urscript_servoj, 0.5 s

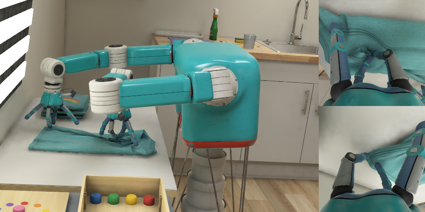R joints 86 22 -71 51 83 -86 -37, 594 -94 766, 0 -1 -100, 12 99 -1, 24, tips 0 -18 123, 97 0 108, 0 19 123, -96 0 108. L joints 84 32 -76 116 -98 88 153, 339 46 776, 0 1 -100, 62 79 0, 0, tips 0 7 121, 83 0 119, 0 -4 118, -75 0 122. Torso joints 311. Base. Camera 297 1572 1343, -6 -96 -28, -100 4 8
servoj([1.5065, 0.3798, -1.2439, 0.8917, 1.4550, -1.5044, -0.6470]) # right
rq_move(207) # right
set_thumb([0.000, -0.018, 0.123]) # right
set_index([0.097, 0.000, 0.108]) # right
set_middle([0.000, 0.019, 0.123]) # right
set_ring([-0.096, 0.000, 0.108]) # right
servoj([1.4684, 0.5524, -1.3315, 2.0327, -1.7117, 1.5347, 2.6742]) # left
rq_move(255) # left
set_thumb([0.000, 0.007, 0.121]) # left
set_index([0.083, 0.000, 0.119]) # left
set_middle([0.000, -0.004, 0.118]) # left
set_ring([-0.075, 0.000, 0.122]) # left
set_torso([0.311])
set_base([0.000, 0.000, 0.0000])

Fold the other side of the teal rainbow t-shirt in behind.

servoj([1.4968, 0.4216, -1.2605, 0.9789, 1.4637, -1.4970, -0.2908]) # right
rq_move(208) # right
set_thumb([0.000, -0.019, 0.123]) # right
set_index([0.096, 0.000, 0.107]) # right
set_ring([-0.097, 0.000, 0.108]) # right
servoj([1.4673, 0.5517, -1.3327, 2.0314, -1.7128, 1.5340, 2.6736]) # left
set_thumb([0.000, -0.017, 0.102]) # left
set_index([0.085, 0.000, 0.117]) # left
set_middle([0.000, 0.025, 0.092]) # left
